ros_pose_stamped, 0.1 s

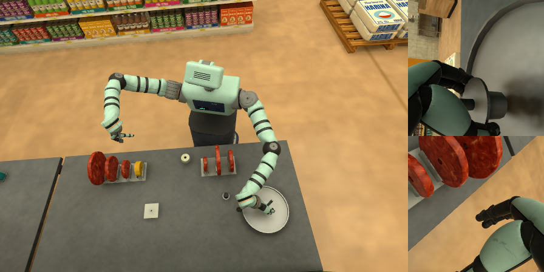R 456 -396 1065, -36 31 -88, 20 -90 -39, 81, tips 13 -10 103, 18 89 104, 3 89 105. L 620 394 849, -42 22 -88, -43 -90 -2, 42, tips 13 -16 104, 20 -77 106, 5 -64 105. Base. Camera 935 207 2051, -49 -16 -86, -21 98 -6
right_pose: {position: {x: 0.4563, y: -0.3960, z: 1.0650}, orientation: {x: -0.960, y: -0.133, z: 0.164, w: 0.182}}
right_gripper: {position: 0.0806}
right_thumb: {thumb_x: 0.0127, thumb_y: -0.0103, thumb_z: 0.1033}
right_index: {index_x: 0.0178, index_y: 0.0890, index_z: 0.1043}
right_middle: {middle_x: 0.0034, middle_y: 0.0895, middle_z: 0.1053}
left_pose: {position: {x: 0.6197, y: 0.3944, z: 0.8492}, orientation: {x: -0.946, y: 0.210, z: 0.238, w: 0.061}}
left_gripper: {position: 0.0416}
left_thumb: {thumb_x: 0.0133, thumb_y: -0.0164, thumb_z: 0.1040}
left_index: {index_x: 0.0200, index_y: -0.0772, index_z: 0.1063}
left_middle: {middle_x: 0.0055, middle_y: -0.0639, middle_z: 0.1049}
base: {forward: 0.0000, left: 0.0000, turn_left: 0.000}

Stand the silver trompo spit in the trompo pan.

right_pose: {position: {x: 0.4559, y: -0.3961, z: 1.0651}, orientation: {x: -0.960, y: -0.133, z: 0.163, w: 0.182}}
right_thumb: {thumb_x: 0.0126, thumb_y: -0.0102, thumb_z: 0.1033}
left_pose: {position: {x: 0.6178, y: 0.3949, z: 0.8441}, orientation: {x: -0.955, y: 0.211, z: 0.201, w: 0.055}}
left_gripper: {position: 0.0269}
left_thumb: {thumb_x: 0.0132, thumb_y: -0.0252, thumb_z: 0.1031}
left_index: {index_x: 0.0198, index_y: -0.0763, index_z: 0.1065}
left_middle: {middle_x: 0.0055, middle_y: -0.0558, middle_z: 0.1039}
